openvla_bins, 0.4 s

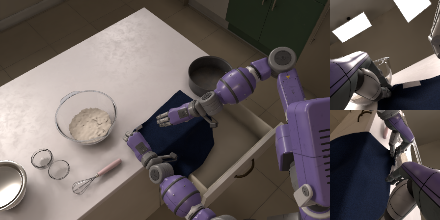R 36 41 1310, -22 11 97, -93 29 -24, 96, tips 15 -12 123, 21 104 125, 4 107 125, -12 107 122. L -133 107 1266, -42 -14 90, 48 80 35, 0, tips 13 -40 125, 20 -50 126, 3 -49 126, -12 -47 122. Camera 2047, 0 -57 -82

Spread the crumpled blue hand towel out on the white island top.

129 146 133 130 125 124 255 128 128 128 128 128 128 128 128 128 128 128 128 128 128 128 128 128 128 1 128 128 128 128 128 128 128 128 128 128 128 128
